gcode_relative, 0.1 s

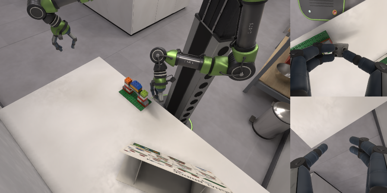R 646 -227 963, -1 0 -100, 100 1 -1, 46, tips 0 -33 146, 12 31 146, -12 31 146. L 250 180 889, 0 0 -100, 6 100 0, 14, tips 0 16 129, 12 -15 131, -12 -15 131. Base. Camera 567 662 1629, -28 -54 -80, -94 33 11

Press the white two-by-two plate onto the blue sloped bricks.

T2 G91 G1 X9.3 Y-14.7 Z5.2 A0.1 B0.1 C-7.4 S0.0
T2 M100 (thumb) 0.0 -1.1 -1.1
T2 M100 (index) 0.0 1.1 -0.5
T2 M100 (middle) 0.0 0.5 -1.3
